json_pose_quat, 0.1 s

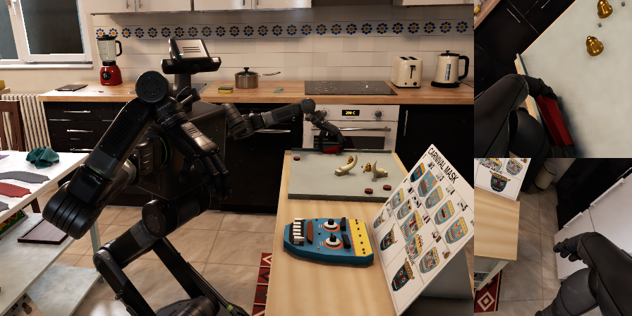R 380 -349 291, 0 0 -100, 100 0 0, 96, tips 15 -12 123, 21 106 124, 4 106 125, -13 107 122, -28 104 102. L 231 715 29, 4 2 -100, -94 -34 -4, 65, tips 15 -8 124, 23 -88 125, 6 -87 125, -10 -40 61, -20 -39 55. Base. Camera 915 -985 651, -54 77 -34, 82 57 -3
{"right": {"position": [0.380, -0.349, 0.291], "rotation": [0.001, 0.708, 0.706, 0.002], "gripper": 0.096, "thumb": [0.015, -0.012, 0.123], "index": [0.021, 0.106, 0.124], "middle": [0.004, 0.106, 0.125], "ring": [-0.013, 0.107, 0.122], "little": [-0.028, 0.104, 0.102]}, "left": {"position": [0.231, 0.715, 0.029], "rotation": [0.019, -0.817, 0.576, -0.012], "gripper": 0.065, "thumb": [0.015, -0.008, 0.124], "index": [0.023, -0.088, 0.125], "middle": [0.006, -0.087, 0.125], "ring": [-0.010, -0.040, 0.061], "little": [-0.020, -0.039, 0.055]}, "base": [0.000, 0.000, 0.000]}

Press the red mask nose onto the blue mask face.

{"right": {"position": [0.379, -0.349, 0.291]}, "left": {"position": [0.232, 0.713, 0.041], "gripper": 0.050, "thumb": [0.016, -0.020, 0.123], "index": [0.023, -0.084, 0.125], "middle": [0.006, -0.081, 0.124], "ring": [-0.010, -0.040, 0.059], "little": [-0.020, -0.039, 0.054]}}
